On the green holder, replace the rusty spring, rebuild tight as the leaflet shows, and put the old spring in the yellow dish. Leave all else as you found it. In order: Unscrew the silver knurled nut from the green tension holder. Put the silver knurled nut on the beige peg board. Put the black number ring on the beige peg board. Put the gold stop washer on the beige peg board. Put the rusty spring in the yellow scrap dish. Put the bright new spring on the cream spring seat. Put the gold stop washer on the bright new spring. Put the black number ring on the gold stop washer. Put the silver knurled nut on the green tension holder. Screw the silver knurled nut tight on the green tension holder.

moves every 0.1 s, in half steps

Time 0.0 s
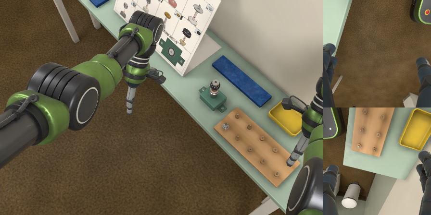C564 R581701325500600500549500587126t500425646i512574647m488574647e553614267 L474719372500600500452500412126t500575645i512426647m488426647e451623316

R496496493t500501500i500499500m500499500 L498496492t500499500i500501500m500501500
R497498497501504498500t500505500i500495500m500495500 L494502494502500499500t500495500i500505500m500505500
R496502501503510491500t500506500i500495500m500495500 L491512492505500496500t500494500i500506500m500506500
R494506508505518484500t500511500i500489500m500489500 L482526489511502495500t500492500i500505500m500505500
R491512513508524479500t500505501i500498501m500498501 L476536484515502493500t500491503i500507502m500507502
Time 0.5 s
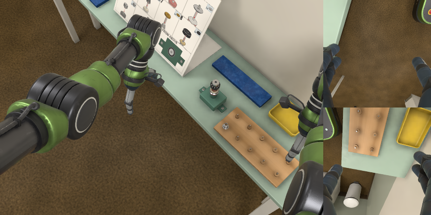C564 R581702326506600501554496584112t500435646i512564647m488564647e552617266 L473722372502600503451504413117t500567646i512433647m488433647e449628314

R491512519511530476500t500512503i500491502m500491502 L468540478517502493500t500497500i500503500m500503500
R492514521513534475500t500505499i500495499m500495499 L465538475518502490500t500492499i500510499m500510499
R490512522514536477500t500507499i500492499m500492499 L463532469520502490500t500493498i500509499m500509499
R489512520514538477500t500506498i500493498m500493498 L461526462520502492500t500491499i500510499m500510499
R485508519514538479500t500509499i500490499m500490499 L459518454520502492500t500489500i500511500m500511500
